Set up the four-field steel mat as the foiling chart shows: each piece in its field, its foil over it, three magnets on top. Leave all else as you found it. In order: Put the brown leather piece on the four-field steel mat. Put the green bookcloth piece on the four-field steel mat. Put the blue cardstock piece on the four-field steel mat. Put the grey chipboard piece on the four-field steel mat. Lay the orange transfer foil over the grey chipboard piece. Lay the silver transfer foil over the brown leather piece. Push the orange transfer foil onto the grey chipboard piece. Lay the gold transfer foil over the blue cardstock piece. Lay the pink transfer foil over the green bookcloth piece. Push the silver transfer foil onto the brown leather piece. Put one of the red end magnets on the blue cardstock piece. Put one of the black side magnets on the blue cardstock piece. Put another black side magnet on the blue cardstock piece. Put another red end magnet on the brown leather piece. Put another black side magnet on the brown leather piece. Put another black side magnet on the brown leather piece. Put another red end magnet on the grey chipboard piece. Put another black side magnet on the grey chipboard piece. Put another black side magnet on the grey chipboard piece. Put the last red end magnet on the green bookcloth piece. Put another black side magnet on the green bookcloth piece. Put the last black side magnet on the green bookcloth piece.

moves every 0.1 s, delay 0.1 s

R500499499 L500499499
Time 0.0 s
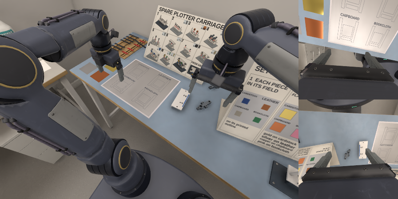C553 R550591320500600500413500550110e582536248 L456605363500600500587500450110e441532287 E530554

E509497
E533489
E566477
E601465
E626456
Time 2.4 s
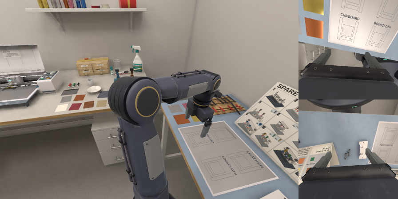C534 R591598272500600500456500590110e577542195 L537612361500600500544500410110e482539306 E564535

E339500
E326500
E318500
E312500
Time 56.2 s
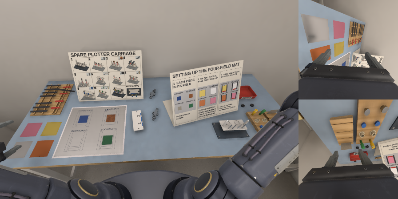C549 R679643350497584554400499496065e608573301 L352634314495557582497418557110e405541260 E497550

R500506505
R500501501
R500500500
hold
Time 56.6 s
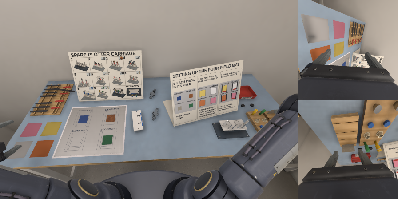C549 R680646352498584555400500496065e608575301 L352634314495557582497418557110e405541260 E497550

hold
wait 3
R499498498
R498498498
hold
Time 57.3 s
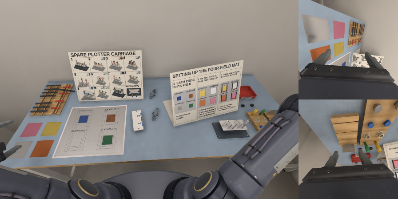C549 R679646352498584555400500496065e608574301 L352634314495557582497418557110e405541260 E497550

hold
R500501500
R500507504
R500513508500499500500
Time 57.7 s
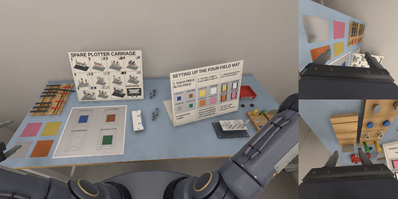C549 R679646352498584555400500496065e608574301 L352634314495557582497418557110e405541260 E497550

R499515510
R499515509
R499513508
R499511506
